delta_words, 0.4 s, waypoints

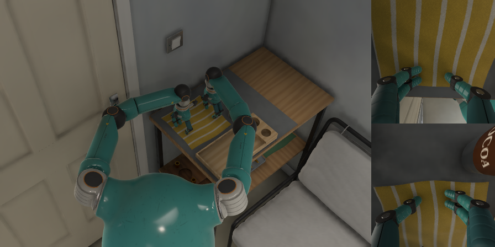R 128 1587 1322, 0 100 0, 62 0 -78, 44, tips 0 -31 146, 12 30 147, -12 30 147. L -5 1587 1223, 0 100 1, 63 0 -78, 44, tips 0 32 146, 12 -30 147, -12 -30 147. Base. Camera 1604, 0 79 62, 100 -1 0

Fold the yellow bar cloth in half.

R down 3 away 1 tipaway 0 close 20t500515496i500490498m500490498 L down 2 away 1 close 18t500487496i500510498m500510498 B500500500
